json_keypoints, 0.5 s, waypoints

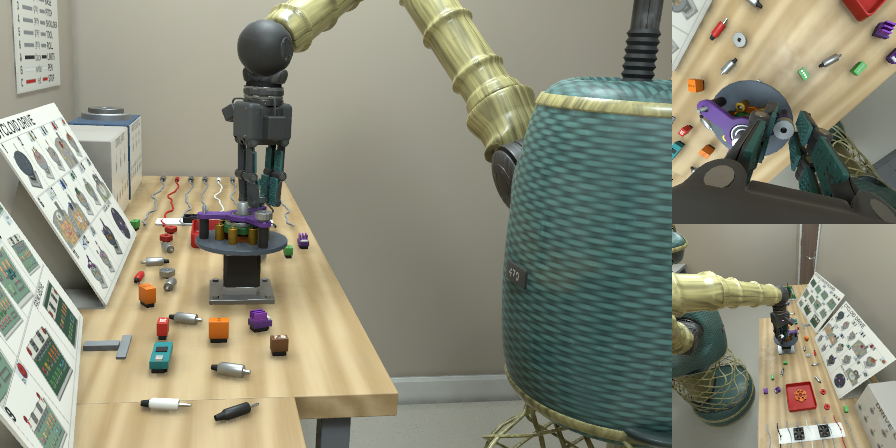R 555 -220 154, 1 0 -100, -92 -39 -1, 26. Camera 667 894 375, -21 -95 -23, -98 20 5
{"arm": {"points": [554.0, -220.1, 274.0, 576.9, -210.6, 154.3, 534.1, -228.8, 153.7]}}

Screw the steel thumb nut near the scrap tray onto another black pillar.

{"arm": {"points": [553.2, -207.1, 273.0, 576.1, -197.7, 153.3, 533.3, -215.9, 152.8]}}
